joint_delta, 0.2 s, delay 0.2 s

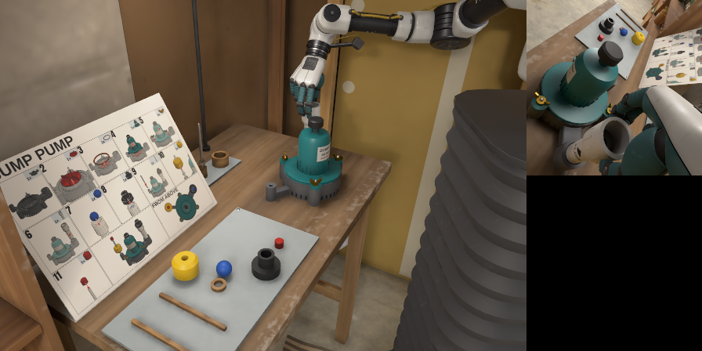R joints 4 59 94 91 -79 -64, 390 -428 967, 0 -1 -100, 41 91 0, 38, tips 11 21 123, 24 76 125, 6 73 123, -10 40 62, -21 39 56. Torso joints 462. Base. Camera 441 643 1410, 6 -85 -52, -100 -7 0

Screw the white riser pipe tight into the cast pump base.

R282651637432856877486t509525494i499486498m500490499r500501496l500500497 B500500500
